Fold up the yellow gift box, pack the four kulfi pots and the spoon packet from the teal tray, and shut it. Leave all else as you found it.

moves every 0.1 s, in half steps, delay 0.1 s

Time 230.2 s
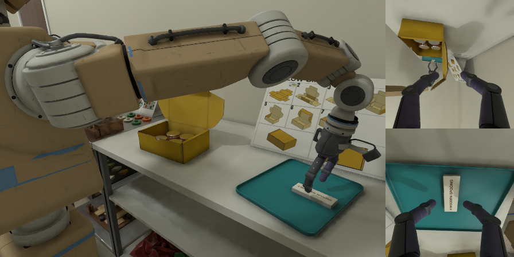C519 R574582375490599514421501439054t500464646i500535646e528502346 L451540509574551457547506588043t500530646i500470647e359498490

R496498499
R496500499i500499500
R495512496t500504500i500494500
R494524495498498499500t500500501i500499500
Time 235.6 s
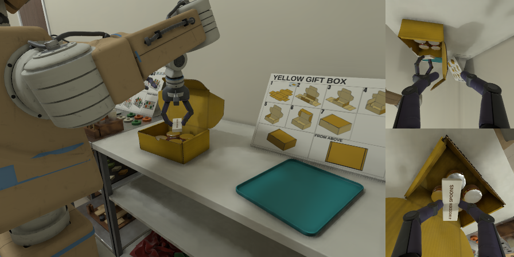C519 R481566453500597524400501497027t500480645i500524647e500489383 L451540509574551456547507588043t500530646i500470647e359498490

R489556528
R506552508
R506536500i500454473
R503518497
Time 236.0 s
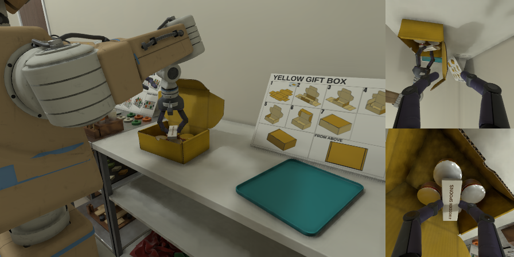C519 R478576459501597524400501499027t500480645i500524647e492496390 L451540509574551456547507588043t500530646i500470647e359498490

hold
hold
hold
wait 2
R502498494
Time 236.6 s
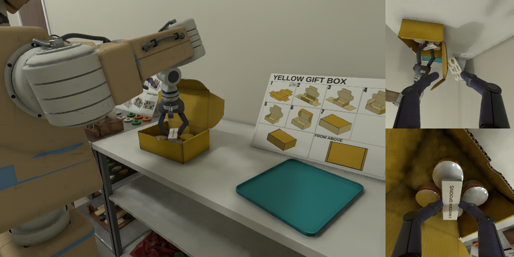C519 R478578459501597525400501499027t500480645i500524646e492498391 L451540509574551456547507588043t500530646i500470647e359498490

R504498493
hold
hold
hold
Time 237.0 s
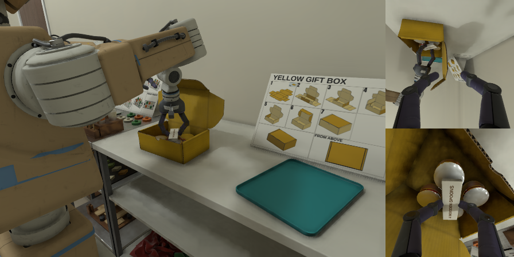C519 R479578459501597525400501499027t500480645i500524646e493498390 L451540509574551456547507588043t500530646i500470647e359498490

Rt500521491i500465484
Rt500506498i500489497
Rt500499500i500501500
Rt500497500i500503500
Rt500495500i500505500
Rt500491500i500506500
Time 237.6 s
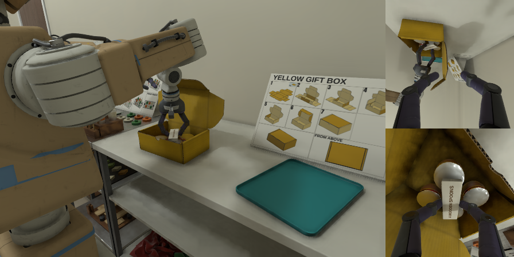C519 R479578459501597525400501499033t500477645i500527647e493498390 L451540509574551456547507588043t500530646i500470647e359498490

Ri500504500
hold
R501494496
R500482494
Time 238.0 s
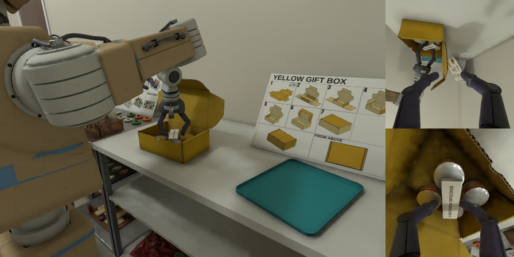C519 R479578459501597525400501499046t500469645i500531647e493498390 L451540509574551456547507588043t500530646i500470647e359498490

R499466492
R499442483503498500500t500500501
R507428471506496502500
R539438449512488508500e579468431
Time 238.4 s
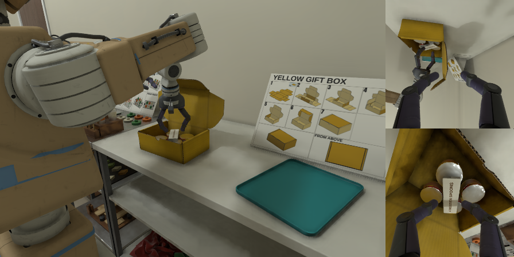C519 R479571458501597526400501499047t500468646i500531647e494494388 L451540509574551456547507588043t500530646i500470647e359498490

R572456430519482511500e615486393
R591468420525478514500
R591474426525476514500
R592472437525474514500
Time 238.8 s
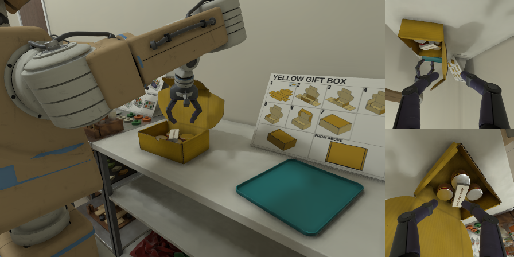C519 R491561446492592538401496488046t500468646i500531647e515490368 L451540509574551456547507588043t500530646i500470647e359498490

R592468450525476514500t500501500i500499500
R588464463528476514500
R586464471529474515500t500502499i500497499
R581466480528474514500t500501500i500499500
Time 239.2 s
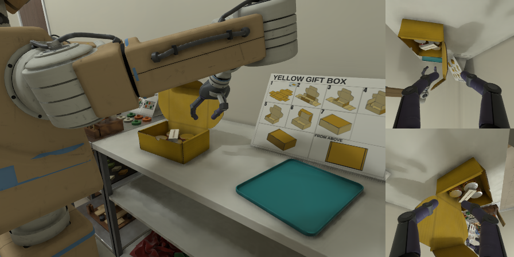C519 R510555436475582551405491469045t500469646i500531647e527496344 L451540509574551456547507588043t500530646i500470647e359498490

R577466488528476514500 L500500494
R561468503528476514500t500499500 L502506483499496502500
R544474523528476514500 L508514470497494503500t500498500i500503500
R528480543528476514500 L520522462497494503500t500499500i500501500
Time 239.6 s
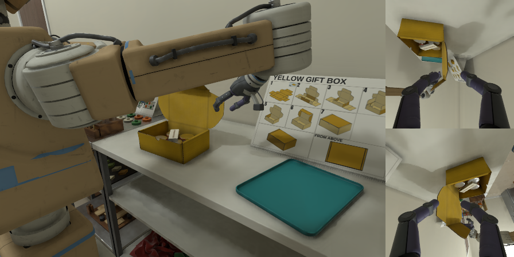C519 R526548434457567560414489450044t500470646i500530647e529498340 L451541508574551457546507588043t500530646i500470647e358499491

R514490554526478512500t500501500i500498500 L534528461497496500500t500499500i500502500
R487508558518486507500t500506499i500492498 L533522471i500500499
R467524550t500501500i500498500 L523514480500498500500
R472518529t500506499i500491498
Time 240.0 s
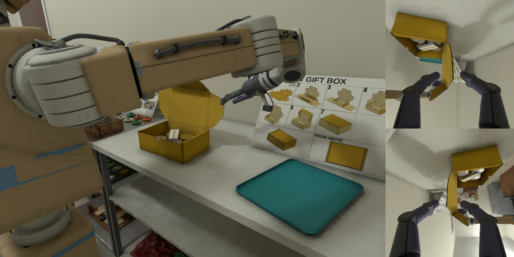C519 R528546445442552562424492436040t500471646i500527646e524502358 L458546501575551458544509589040t500529646i500472647e358502491

Rt500499501i500503501 L500498494
Li500500501
Ri500505501 L500498497
Rt500499500
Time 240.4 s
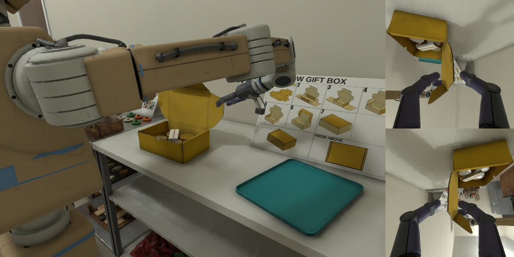C519 R525549449442552563424492436037t500473646i500526646e523504360 L459547500575552459543509590040t500529646i500472646e358503491

R495498496
R494498498
R493498496 L497498500
hold
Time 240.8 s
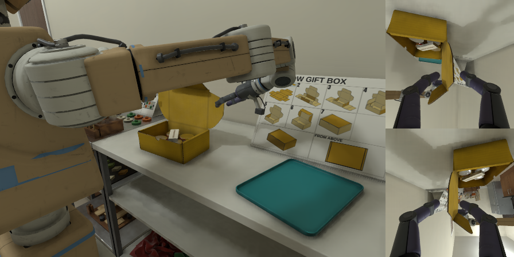C519 R525549449442552563424492436040t500472646i500528647e523504360 L459547500575552459543509590040t500529646i500472647e359503491

hold
R496498499t500501500i500499500 L500498494t500499500i500501500
R489502504t500504499i500495499 L507502492t500497500i500505499
R481506510t500503500i500497500 L515508492500502500500t500493498i500511497
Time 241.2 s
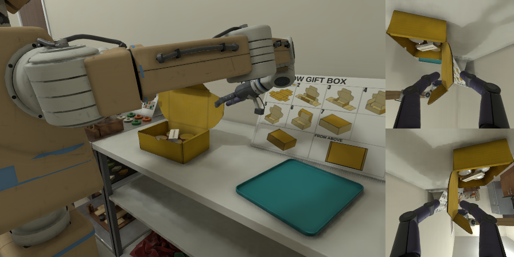C519 R525549449442552563424492436039t500472646i500528647e523504360 L459547500575552459543509590039t500528646i500473647e359503491

R478508513501502498500t500505498i500492498 L518510492t500497499i500505499
R481508513t500500501i500500501 L518510492t500500501i500498501
R488506505t500499500i500501500 L511504494t500502501
Rt500498501i500503501
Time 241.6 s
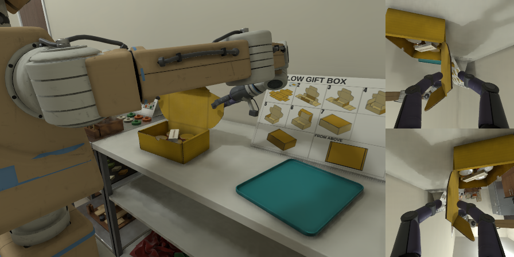C519 R521551452443552563423493437031t500475646i500523646e523506360 L463550499575552458544509589031t500525646i500477646e363504491

hold
Rt500505500i500495500 Lt500495500i500505500
Ri500495500
Rt500505500i500495500 Lt500495500i500505500
Rt500505500i500495500 Lt500495500i500505500
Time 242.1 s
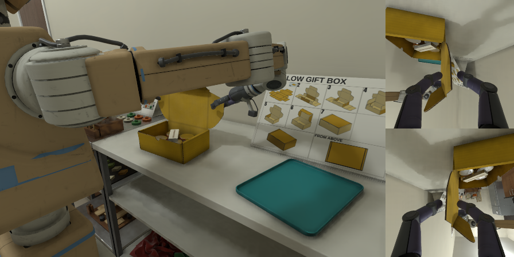C519 R521551452443552564423493437026t500478646i500521647e523506360 L463550499575552458544509589027t500522646i500479647e363505491

Rt500505500i500495500 Lt500495500i500505500
Rt500505500i500495500 Lt500495500i500505500
Rt500505500i500495500 Lt500495500i500505500
Rt500505500i500495500 Lt500495500i500505500
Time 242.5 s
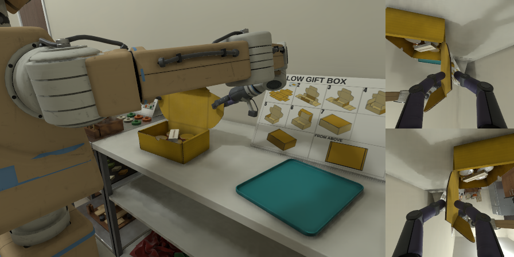C519 R521551452443552564423493437015t500484646i500516647e523506360 L463550499575552458544509589015t500516646i500484647e363505491

Rt500505500i500495500 Lt500495500i500506500
Rt500505500i500495500 Lt500495500i500506500
Rt500505500i500495500 Lt500495500i500506500
Rt500500499i500495500 Lt500495500i500500499
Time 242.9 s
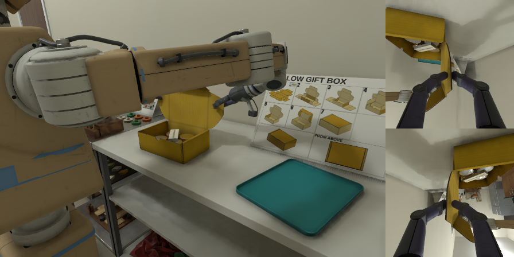C519 R521551452443552564423493437003t500490646i500510647e523506360 L463550499575552458544509589003t500509646i500490647e363505491

Rt500505497i500492496 Lt500490495i500517491
Rt500517491i500476486 Lt500480487i500533479
Rt500528484i500464474 Lt500473481i500543468
Rt500530481i500461470
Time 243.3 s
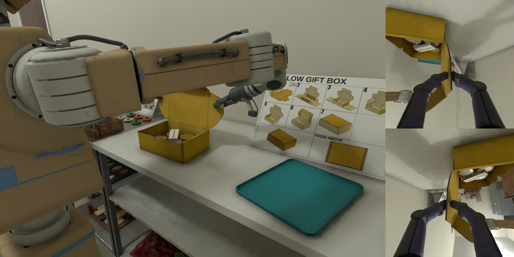C519 R521551453443552563423493437000t500492645i500507646e523506360 L463550499575552458544509589000t500506645i500492646e363505491

Li500541470
R494498495500506500500 L495496496502492501500
R492496493498516499500 L495496493500484503500
R488496489495526496500 L491496489502474504500
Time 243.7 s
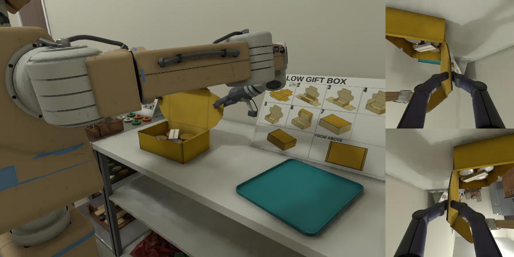C519 R521551453444552564422493438000t500494645i500506646e524506359 L463550499575552459542509590000t500506645i500493646e362505491

R486494488494532495500 L492496488503468505500
R486494488494538495500 L492496485505462507500
R488494489494538498500 L493498483505462507500
R485494490493540496500e507502464 L495498482503460508500
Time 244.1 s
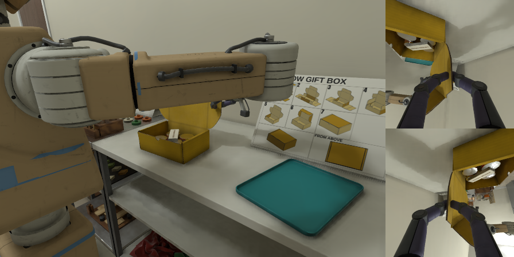C519 R519551451461556573410494456000t500493645i500506646e529510346 L462550497580556477522509597000t500506645i500493646e353505492

R484494491493540496500 L496498483501460508500
R481494491493538496500 L496498480501462508500
R481494494493538496500 L497498479502462510500
R480494493491538498500 L499498480501462511500e535472496
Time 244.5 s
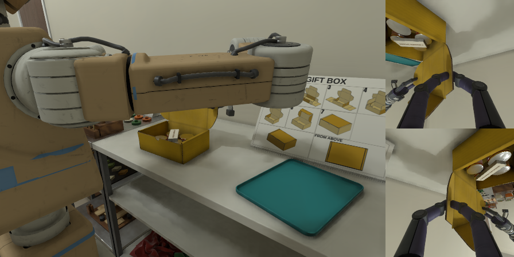C519 R517551450484561577402494484000t500493645i500506645e530510340 L462549494580561500494508599000t500506645i500493646e350503492

R480494493491538498500 L499498480501460511500e546462493
R480494493490538496500 L499500480501460511500
R478494494490538496500 L499500480501460511500
R476494497489538498500 L503500479501460511500
